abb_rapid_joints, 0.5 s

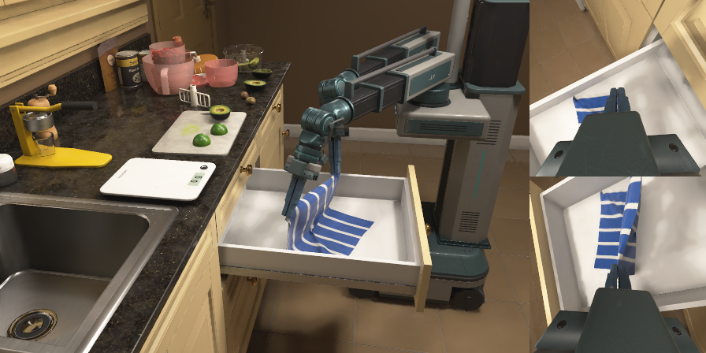R joints -63 128 148 20 -68 -8, 335 544 776, -11 47 -88, 90 -32 -28, 2. L joints 58 104 109 0 -61 10, 440 788 776, 25 41 -88, 91 -40 8, 2. Torso joints 497. Camera 289 1776 1420, 18 -86 -48, -98 -19 -3
T_ROB_R: MoveAbsJ [-62.6,127.9,148.0,19.6,-68.4,-8.2], vmax, fine, tool0;
T_ROB_R: g_MoveTo 2.3;
T_ROB_L: MoveAbsJ [57.6,104.4,109.5,-0.4,-61.1,10.0], vmax, fine, tool0;
T_ROB_L: g_MoveTo 2.2;
Set_torso [496.7];

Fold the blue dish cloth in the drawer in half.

T_ROB_R: MoveAbsJ [-60.1,115.0,134.9,19.4,-60.2,-15.0], vmax, fine, tool0;
T_ROB_R: g_MoveTo 4.7;
T_ROB_L: MoveAbsJ [53.0,100.4,105.4,-11.6,-56.5,20.5], vmax, fine, tool0;
T_ROB_L: g_MoveTo 4.7;
